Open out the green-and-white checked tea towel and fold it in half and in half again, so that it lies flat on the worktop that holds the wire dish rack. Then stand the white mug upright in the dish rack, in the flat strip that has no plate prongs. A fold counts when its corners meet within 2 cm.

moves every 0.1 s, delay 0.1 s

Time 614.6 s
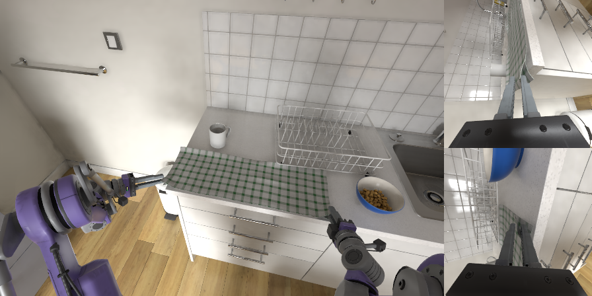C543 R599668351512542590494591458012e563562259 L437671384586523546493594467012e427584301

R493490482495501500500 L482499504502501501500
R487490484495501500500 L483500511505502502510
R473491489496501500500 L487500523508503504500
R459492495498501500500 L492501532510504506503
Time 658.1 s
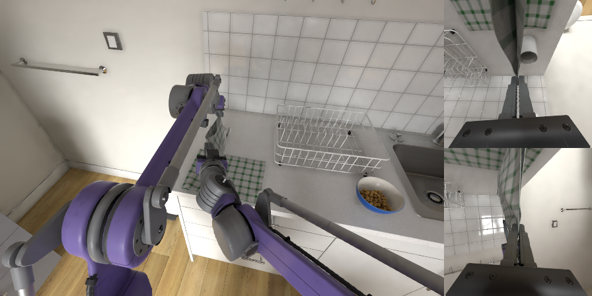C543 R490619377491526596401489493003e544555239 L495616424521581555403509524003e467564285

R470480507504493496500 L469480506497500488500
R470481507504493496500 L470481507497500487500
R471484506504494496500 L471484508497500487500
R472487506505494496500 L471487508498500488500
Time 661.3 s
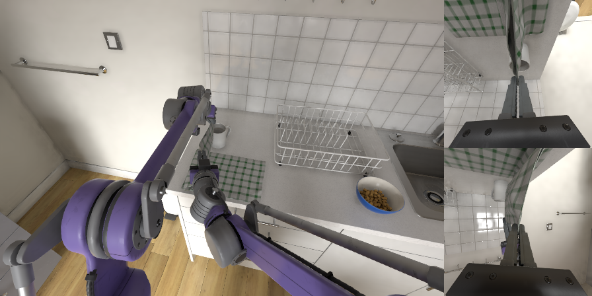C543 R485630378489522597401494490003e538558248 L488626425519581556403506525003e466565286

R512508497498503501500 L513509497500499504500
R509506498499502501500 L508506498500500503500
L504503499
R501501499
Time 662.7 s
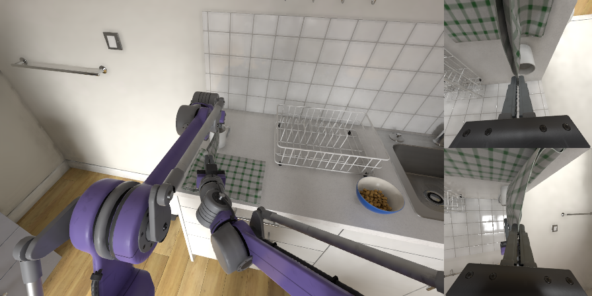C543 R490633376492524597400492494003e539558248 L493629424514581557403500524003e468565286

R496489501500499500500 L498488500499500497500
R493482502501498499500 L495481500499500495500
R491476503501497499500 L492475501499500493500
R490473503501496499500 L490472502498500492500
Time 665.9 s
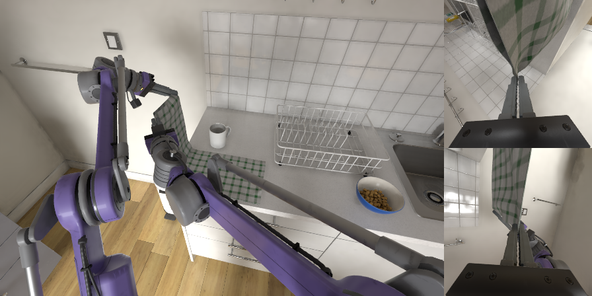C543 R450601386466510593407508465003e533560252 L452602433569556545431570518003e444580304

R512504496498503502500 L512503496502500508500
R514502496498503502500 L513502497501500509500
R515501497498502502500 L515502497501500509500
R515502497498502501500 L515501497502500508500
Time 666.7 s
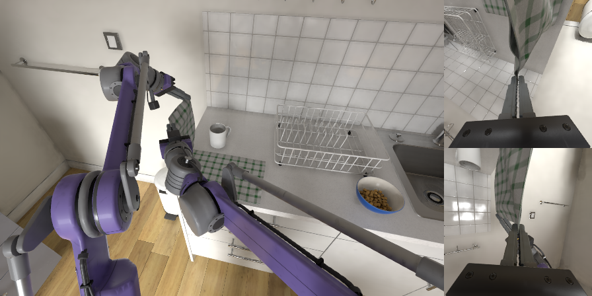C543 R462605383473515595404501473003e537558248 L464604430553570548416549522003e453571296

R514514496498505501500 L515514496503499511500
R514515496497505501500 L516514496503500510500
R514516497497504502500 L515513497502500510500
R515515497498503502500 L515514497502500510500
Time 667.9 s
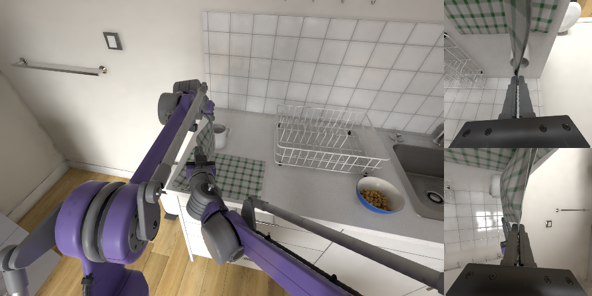C543 R483625378489521597401493490003e539557246 L487622425522581555403510524003e465565285

R518518496497504501500 L519518494502500508500
R517517495498505503500 L519517495501500507500
R518516495498505504500 L519516495501500507500
R519516495498506505500 L518516496501500506500
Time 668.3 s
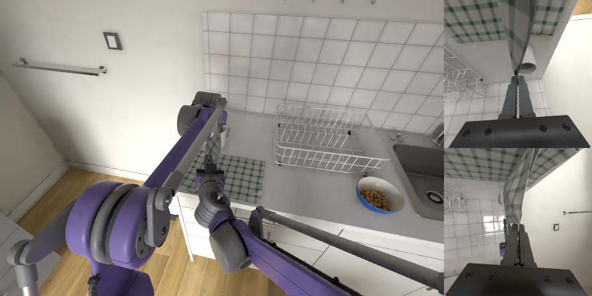C543 R490633376494524597401489497003e539557247 L496629422513581557403498524003e469565285

R519515495497506505500 L518516496501500506500
R518515495497506505500 L518516496501500506500
R518515495498506505500 L519515496501500506500
R517514495498505504500 L518514496501500506500
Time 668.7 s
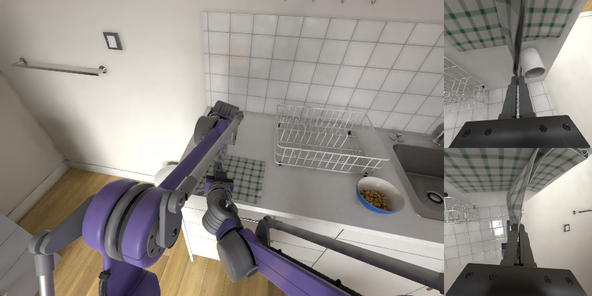C543 R498640373500528596402482505003e539558248 L504636421505581558404489524003e472566286

R515512495498504504500 L514512497501500505500
R511509496499503503500 L510508498501500504500
R507506497499503502500 L507506498
R504504498 L503503499500500501500
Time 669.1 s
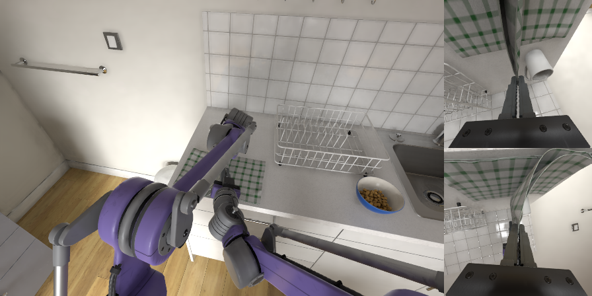C543 R504644372504529596403477511003e539558250 L510640419500580560405482524003e476567287

L501501500
R500500500
hold
hold
hold
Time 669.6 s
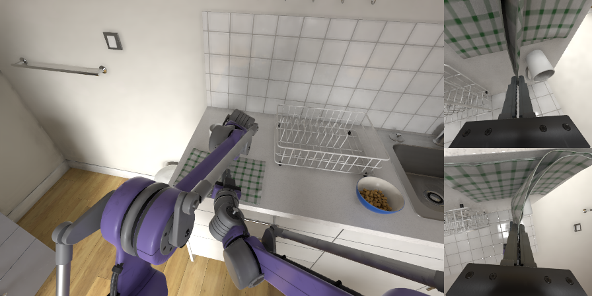C543 R504645371505530595404477512003e539558250 L510641419499580560405482524003e476568288

R504503499500501502500 L503503499501500501500
R508507498499503504500 L507507498501500503500
R511511498499504505500 L511511497501500504500
R513513498498505506500 L513514497501500505500
R514515497498506507500 L513515497501500505500
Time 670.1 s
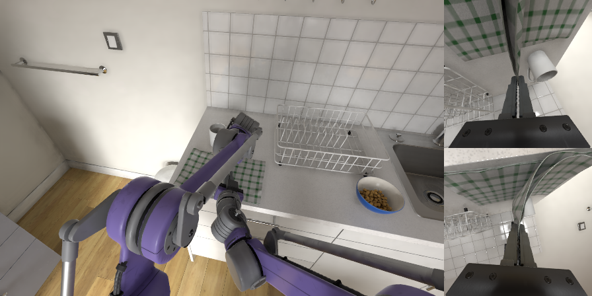C543 R507648371507531595405472516003e539558251 L513643419497580560405478524003e478568289

R514516496498507508500 L514515497501500506500
R514516496498508509500 L513515497501500506500
R513515496498508510500 L512514497501500506500
R511515497499508511500 L510513497502500506500
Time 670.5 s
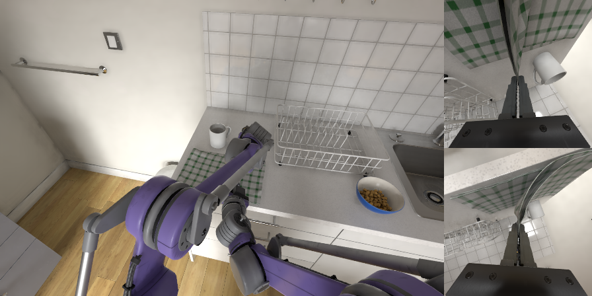C543 R513654369512535593411462526003e538560255 L519650417490578562408470524003e483572291

R510514497500508512500 L509513497502500505500
R509514497500508513500 L507513498501499505500
R508513498500508513500 L507512498501500505500
R507513498500508513500 L507511498501500505500
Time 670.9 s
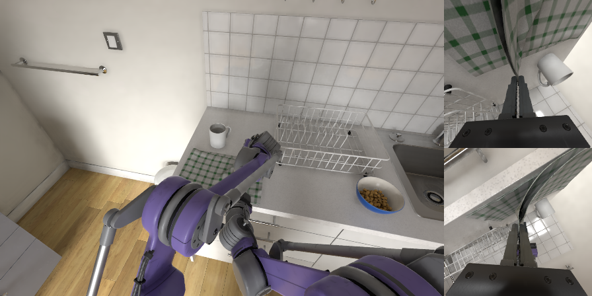C543 R516660368516538591423447536003e537561259 L524655416484576563410462522003e487575294

R507512498500509514500 L507509498501500505500
R507510499501509514500 L507507498501500505500
R506509499502508513500 L506506498501500504500
R506508499502508513500 L506505499501500504500
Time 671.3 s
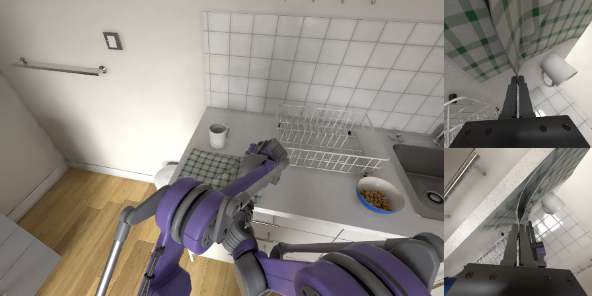C543 R519665368520541589440433544003e535563263 L527659415478573564413455522003e491578295

R505508499501508513500 L505504499500500504500
R505507498501508513500 L504504498500500503500
R505506498502508513500 L504504498501500503500
R506505499502507513500 L505504499501500503500
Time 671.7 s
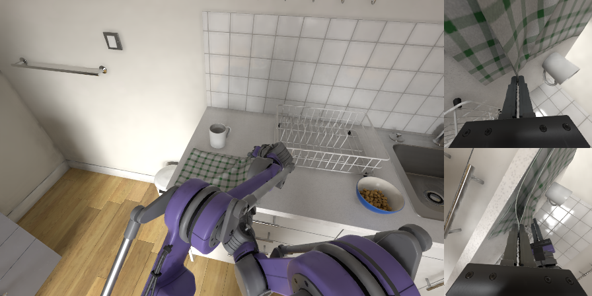C543 R520668367522543587460422549003e534565265 L529661414475572565416451522003e493580296

R506504499502507511500 L506503499501500503500
R507503499502505508500 L507503498
R508502499501503506500 L508503498500500502500
R509502498501502505500 L507502498
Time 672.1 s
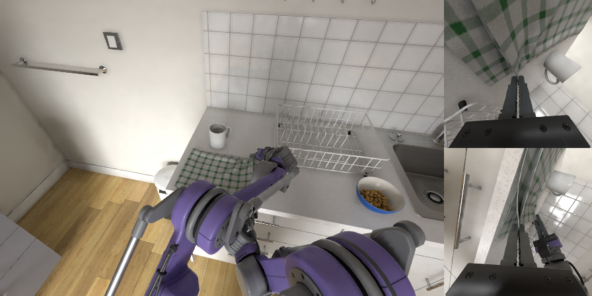C543 R523670367524544587478416549003e534566267 L532662414472570566418447521003e496582297

R508502498501502505500 L507502498500500501500
R507502498501502505500 L507502499501500501500
R507501498501502504500 L507501500
R506500499501502503500 L505500500500500501500
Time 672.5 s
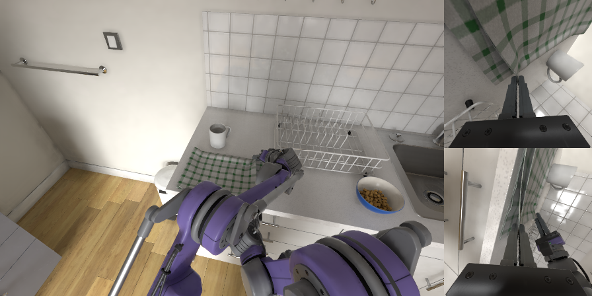C543 R526670367523545586486414549003e536566267 L535663413471569566419446521003e498583297

R504500499 L503499499
L502500499500500501500
hold
hold
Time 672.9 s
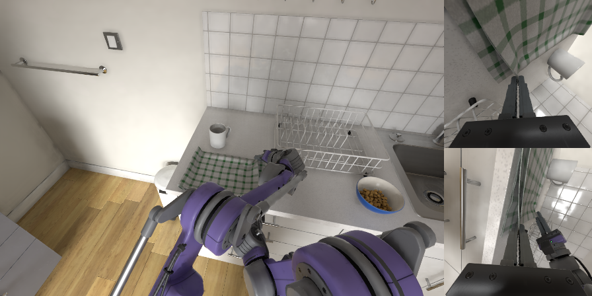C543 R528670366523545586489413548003e536565267 L537663413470569566419445521003e499584298

hold
R501500500500500501500 L500500500
L501500500
R501500499500501501500 L503500499
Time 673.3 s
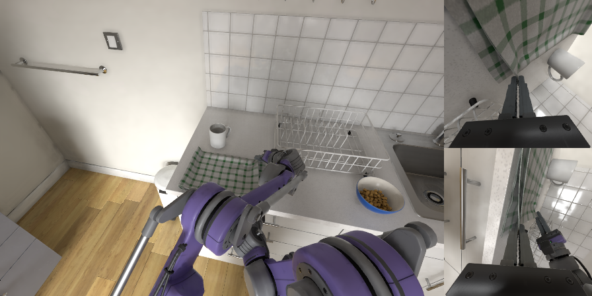C543 R528670366523545586489413548003e536565267 L537663413470569566419444521003e499584298

R502500499500501501500 L505501498500500501500
R502500499501501502500 L505501498
R502500499 L504501499500500501500
R502500499500501501500 L504501498501500501500
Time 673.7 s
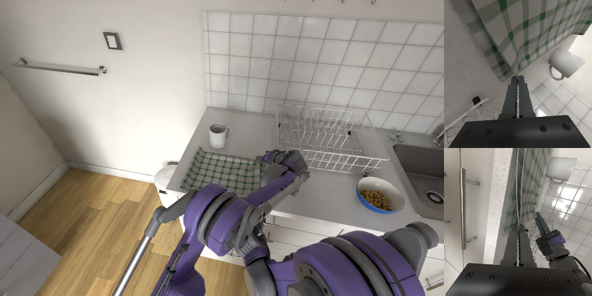C543 R529670366523545586492412548003e536565267 L539664412469568566420444521003e500585298

R503500499500501501500 L504501498501500501500
R503500498 L504500498500500501500
R502501498500500502500 L504500499500500501500
L503500500500500501500
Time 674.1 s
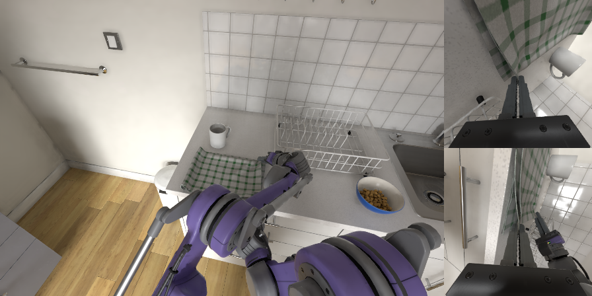C543 R530670365523545586493412548003e537565267 L541664411468568566421442520003e501586298

R501500499
L501500500
R500500500
hold
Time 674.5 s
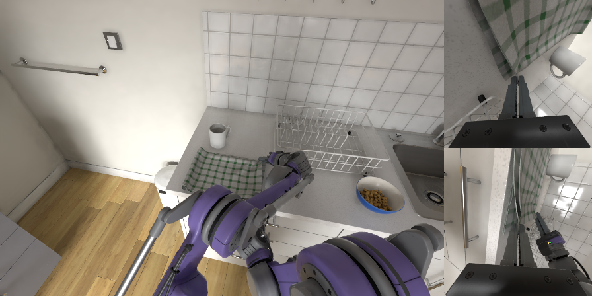C543 R530670365523545586494412548003e537565267 L542664411468567566421442520003e502587298

hold
hold
R500500500500500500514 L500500500500500500509
R500500500500500500509
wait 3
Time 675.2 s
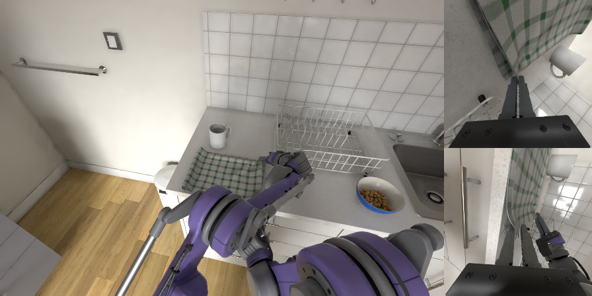C543 R530670365523545586494412548012e537565267 L542664411468567566421442520003e502587298

hold
hold
hold
R502500499 L502499496
R505500498500500500504 L504498493
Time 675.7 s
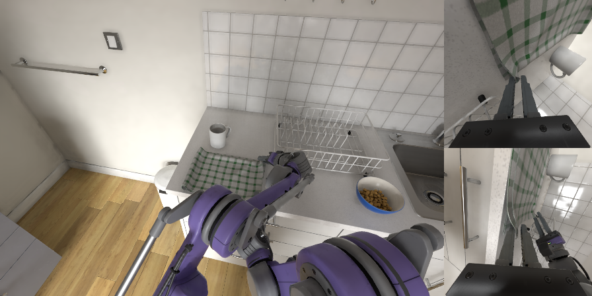C543 R530670365522545586494412548012e537565267 L542664411468567566421442520012e502587298

R510499496 L505495491
R513498495499500501500 L505491490500500500505
R516498494 L503488490499500499500
R519497493499501500500 L500486492498499497500
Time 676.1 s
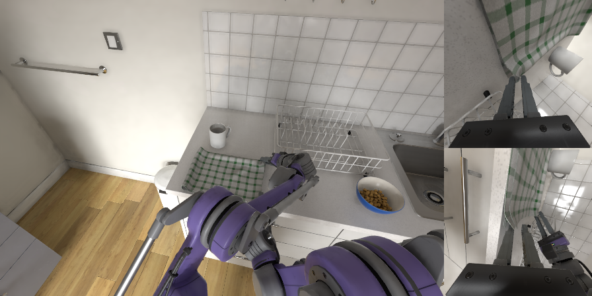C543 R535670363522546586495413549016e539564266 L544661407468567566421442521012e502585295

R521493489498501500500 L495481494496498494500
R523489484498500500505 L489477495494498492503
R524487481498500500500 L485476497493498490500
R525487481498500501500 L482477500493497490503
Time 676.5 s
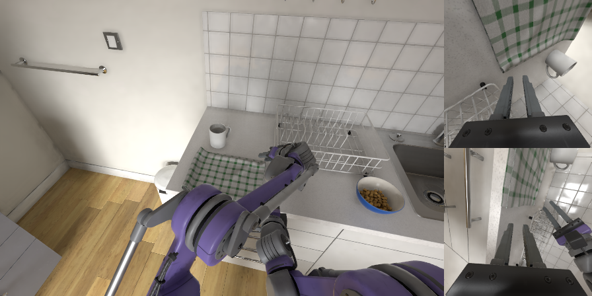C543 R544666358522548585495414551021e544561258 L540653405473575561415452522020e497578292

R525488482 L475478505493497491500
R525488483499500500505 L470480510493498491503
R525488483 L464481515494498491500
R525487484499500500503 L460482518494498491503
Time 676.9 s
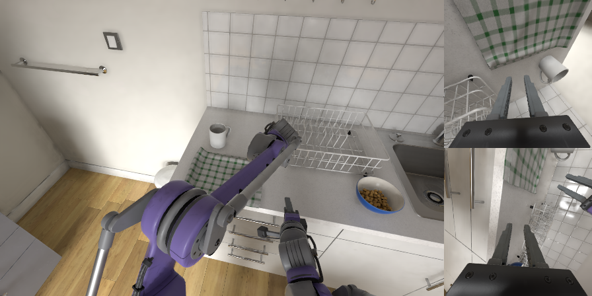C543 R555661350522551583496415553026e548556243 L528644408482584552409466523026e488572289

R525488485498500500500 L458485522494498492500
R524490486499500500503 L457488525494498492500
R522491487 L459492526495498492500
R521492488500501500503 L461495526495498493503
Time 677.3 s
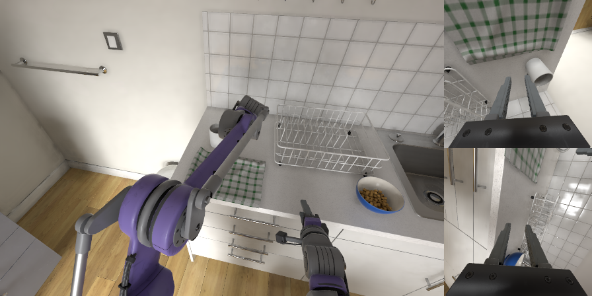C543 R565656344521552583496416554032e547555229 L509638418492590543404480522029e480571292

R521492489 L460498527495498493500
R520493490500500500503 L460500530496499493500
R519494490 L461500531496499494500
R518495491 L465499529496498494504
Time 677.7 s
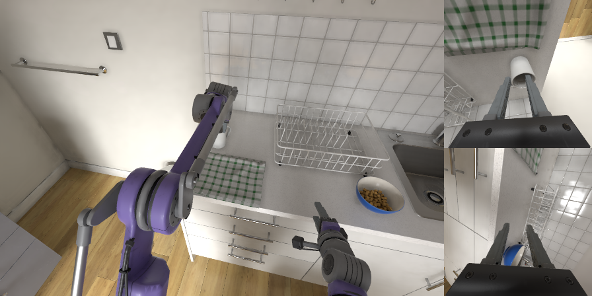C543 R574653339521553582496416554038e544555221 L492637430500593537403492521032e474576301

R516496492 L475499524496498494500
R515496493 L485501520497499495500
R512497494 L494506514498499497500
R509498496499500499505 L499511509
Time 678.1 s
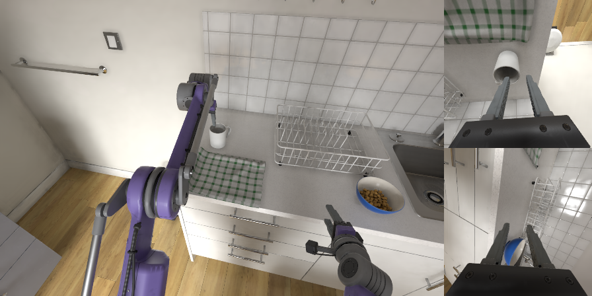C543 R580651336521552582496416554038e541555217 L482637439507595532402500519036e469588313

R506499497 L500512506
R504500498500501500500 L500511504
hold
R500500500500500500497 L500502500
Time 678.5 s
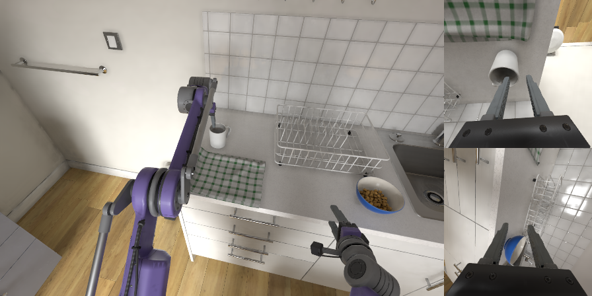C543 R583651335522553582496417555043e540555217 L482642442507595531402502518036e469593316

hold
hold
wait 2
R497500506498498498500
R493499512496496496500
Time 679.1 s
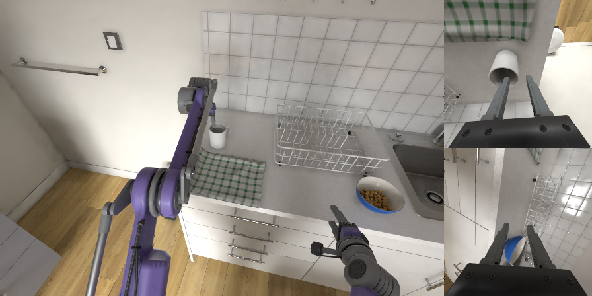C543 R583651335522553582496417555040e540555217 L482642442507595531402502518036e469592316

R488498519494494493505
R484498524492492491503
R481498528491490490500
R480499530490489490500
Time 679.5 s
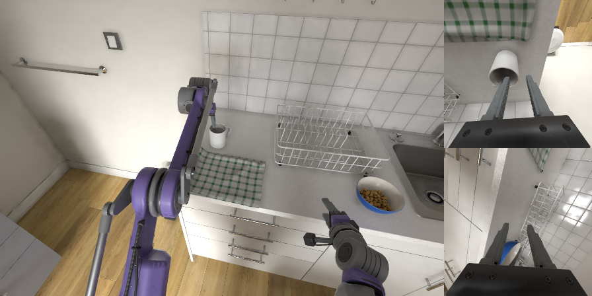C543 R578650342520558579483423561045e543555219 L482642442507595531402501518036e469592316

R480500530489489489500
R481500530490489489500
R480500531490489489500
R480501531490489489503
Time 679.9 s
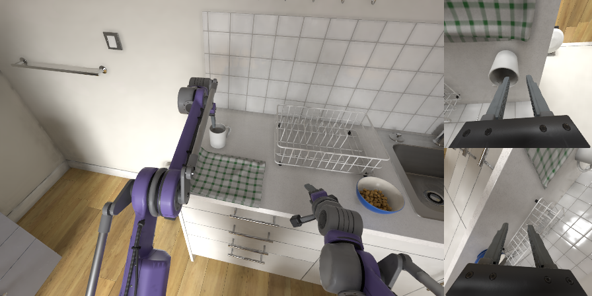C543 R571650353519565573463435567043e547555227 L482642442507595531402501518036e469592316

R479502531490489489500
R479502531490489490500
R478501532490488491500
R477501533490487492500
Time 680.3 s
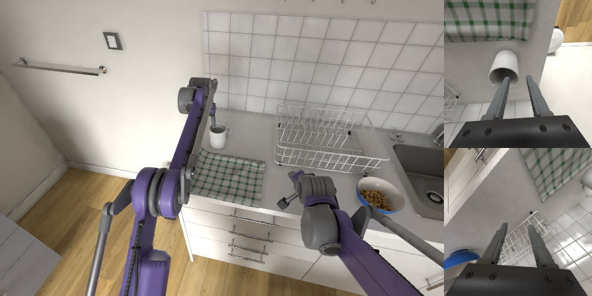C543 R562651367519574565441456567046e548555240 L482642442507595531402501518036e469592316

R476502532490486493500
R476503532491486493505
R475505532491486493500
R475506533490486493500
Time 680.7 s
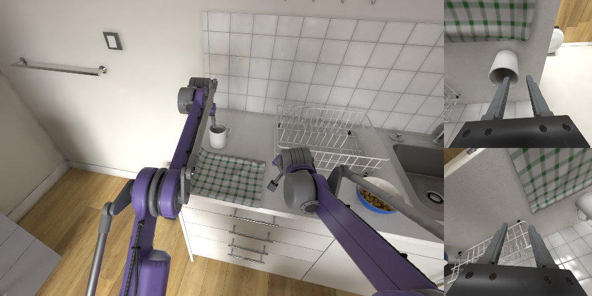C543 R552651381516581557424473559049e548559254 L482642442507595531402501518036e469592316

R478507532490486493497
R481507531491486493500
R484508528491486494500
R486510526491487494500
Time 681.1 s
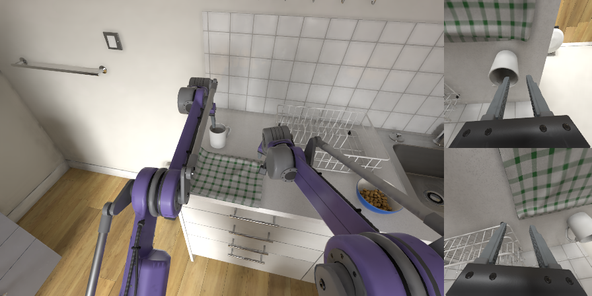C543 R544653393514586549412488546051e545566270 L482642442507595531402501518036e469592316

R489514526493489495500
R491517526494490497500
R493519522495490498500
R496520516495491498500
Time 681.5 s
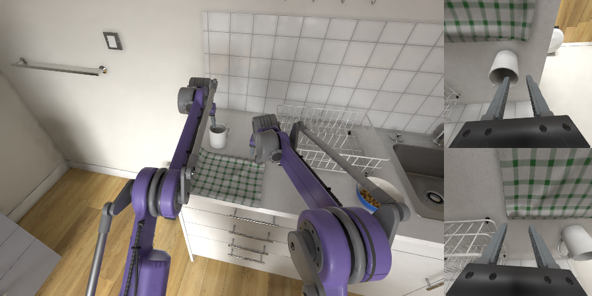C543 R538659406513591540404501528048e543577285 L482642442507595531402501518036e469592316

R499518509497495498500
R500516503499498499500
R499513500
R500511500
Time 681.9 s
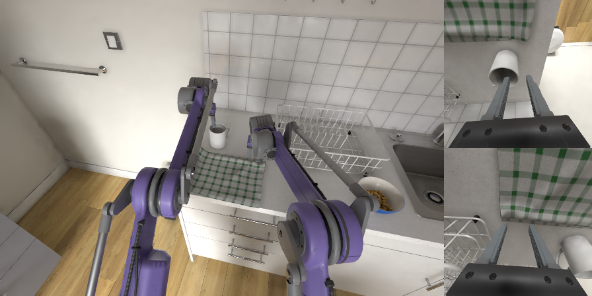C543 R537666410512592536402505520048e542585292 L482643442507595531402501518036e469592316

R500509500
R500507500
R500504500
R500502499
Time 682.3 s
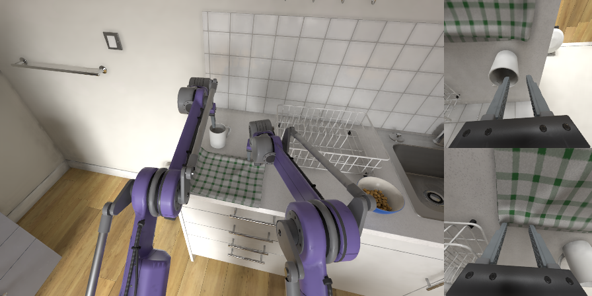C543 R537671410512592536402505519048e542586293 L482642442507595531402501518036e469592316

R500501499
hold
hold
R500501501
hold
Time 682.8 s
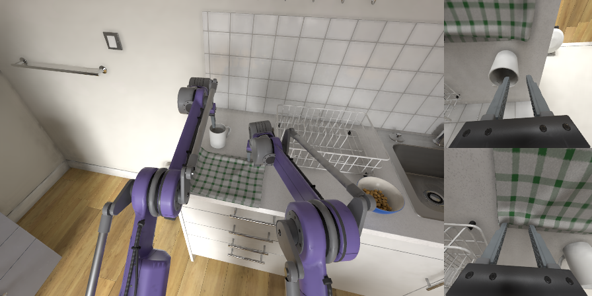C543 R537672410512592536402505519048e542586293 L482642442507595531402501518036e469592316

R500501500
R500501500
R500501501
R501500503
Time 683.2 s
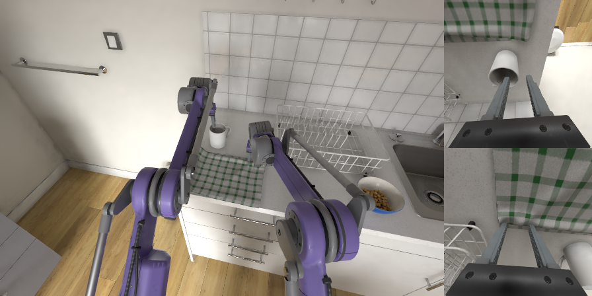C543 R537672410512592536402505519048e542586293 L482642442507595531402501518036e469592316

R501500503
R501501503
R500500503
R500500503
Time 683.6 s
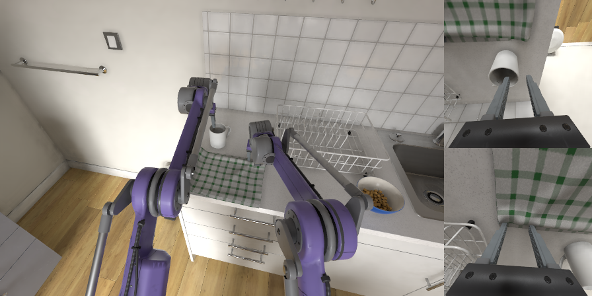C543 R538672411512592536402505519048e542587294 L482642442507595531402501518036e469592316

R500500502
hold
hold
R501496499
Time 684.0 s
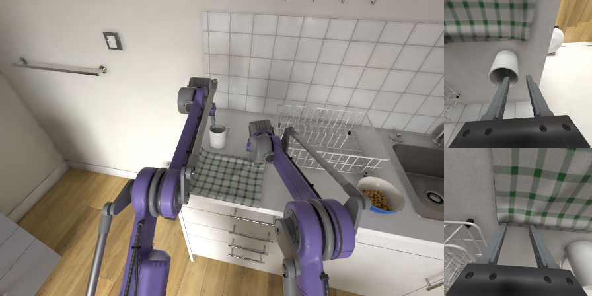C543 R538672412512592536402505519048e542588294 L482642442507595531402501518036e469592316

R501492498
R499490496
R498492494
R498496493
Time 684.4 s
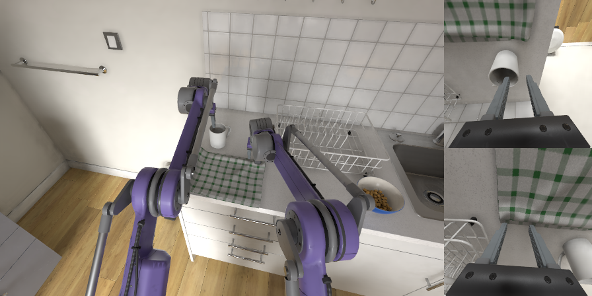C543 R537669411512592536402505519048e542586293 L482642442507595531402501518036e469592316

R499501494
R499505497
R499507499
R500508500
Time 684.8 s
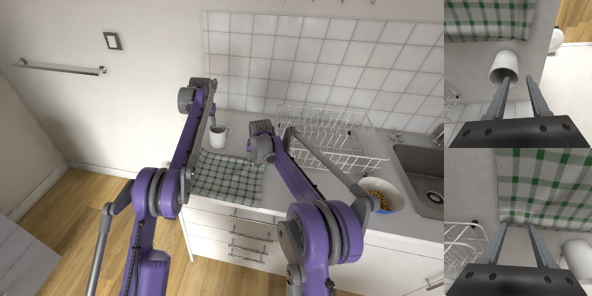C543 R537670409512592537402505519048e542584291 L482642442507595531402501518036e469592316

R500507500
R501505500
R501504500
hold
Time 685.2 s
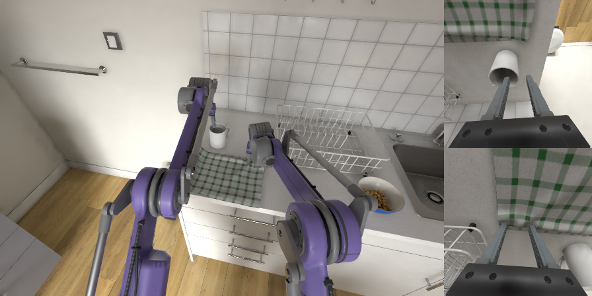C543 R537672409512592536402505519048e542585292 L482642442507595531402501518036e469592316

R500502500
hold
hold
R500501502
R501501503
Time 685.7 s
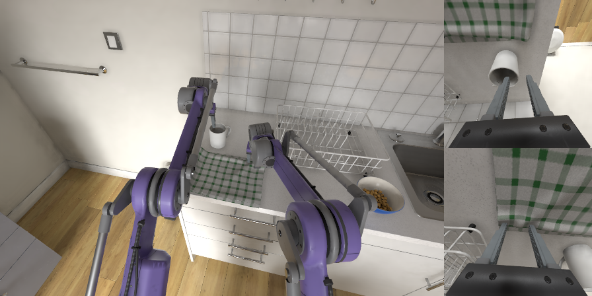C543 R537673409512592536402505519048e542585292 L482642442507595531402502518036e469592316

R501501504
R501501504
R501501504
R501501504
